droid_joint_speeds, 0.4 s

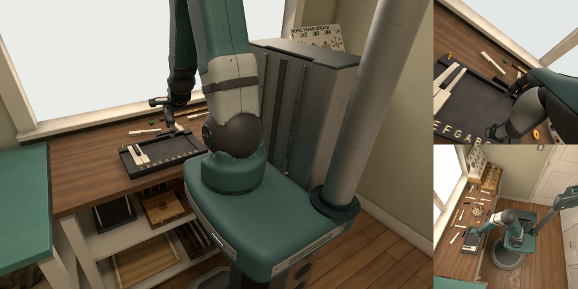R joints 95 15 141 -13 8, 44 -417 132, 8 0 -100, -19 -98 -1, 41, tips 16 8 125, 15 85 125, 6 44 74. Torso joints 648. Base. Camera 308 358 574, -43 -73 -54, -86 51 0

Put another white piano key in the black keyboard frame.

[0.00, 0.00, 0.00, 0.00, 0.00, 0.57, 0.000, 0.000, 0.000, 0.000, 0.000, 0.000, 0.000, 0.000, 0.000, 0.000, -0.278, 0.000, -0.007]
